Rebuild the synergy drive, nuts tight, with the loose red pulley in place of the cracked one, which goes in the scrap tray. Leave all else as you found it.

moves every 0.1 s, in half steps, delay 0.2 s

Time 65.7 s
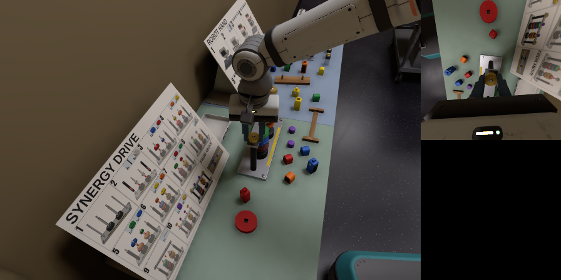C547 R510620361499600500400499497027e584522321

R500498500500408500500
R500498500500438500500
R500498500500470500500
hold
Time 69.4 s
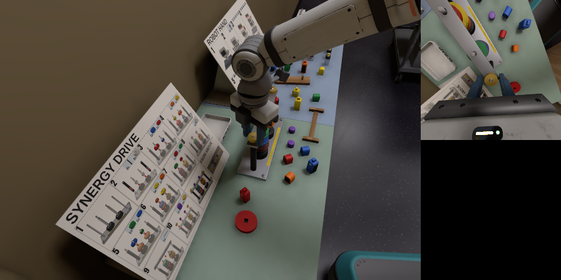C547 R510620362499600500547501412037e584522321

R500500500500578500463
R502500501500546500500
hold
hold
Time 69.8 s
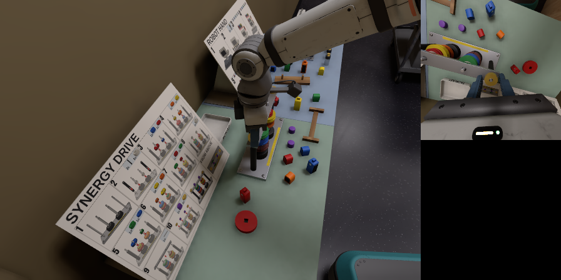C547 R510620362499600500493500400029e584522321

R499500502
hold
R499500502502494501500
R499500502502474501500
R499500502500448500500
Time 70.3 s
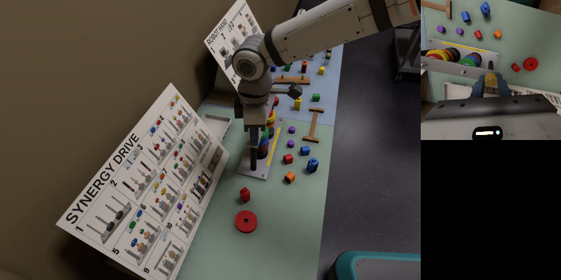C547 R510620361499600500493500400027e584522321

R499500502500420500500
R499500502502398501500
R499498502502388501500
R499498502500386500500
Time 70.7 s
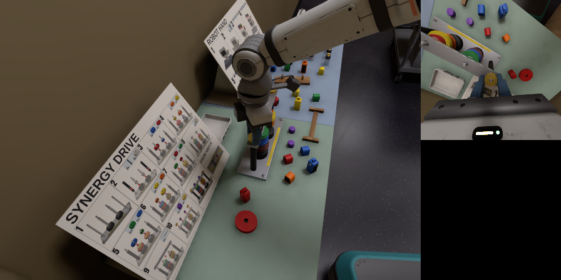C547 R510620362499600500540501409027e584522321

R500498500500386500500
R500498500500386500500
R500498500500386500500
R500498500500386500500
